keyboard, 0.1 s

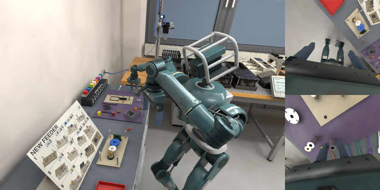R -40 775 1491, 0 100 0, -93 0 36, 32. L 61 443 633, 0 100 0, -41 0 91, 110. Base. Camera 824, 3 48 88, 100 -5 0

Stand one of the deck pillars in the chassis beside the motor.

R> x32
